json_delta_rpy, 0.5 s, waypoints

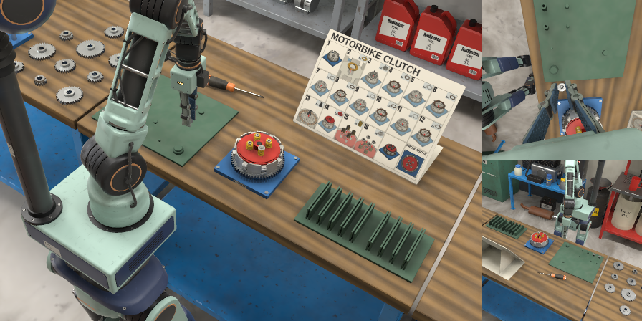R 404 92 1017, 0 1 -100, 98 20 0, 18. Base. Camera -550 -662 2113, 59 36 -72, 56 -83 5

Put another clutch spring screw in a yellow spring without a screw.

{"arm": {"position": {"x": 22.8, "y": -116.3, "z": 15.9}, "rotation": {"roll": -0.4, "pitch": -0.1, "yaw": 56.9}, "grip": 0.00}}
